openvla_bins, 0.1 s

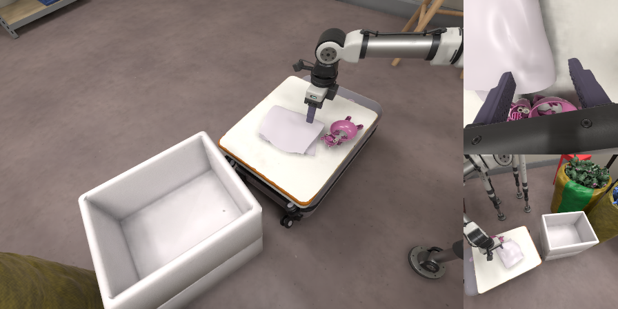R 266 -136 777, 10 58 81, 55 -71 44, 62. Camera 897, -11 -56 -82

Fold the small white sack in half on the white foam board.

131 134 131 128 127 129 144
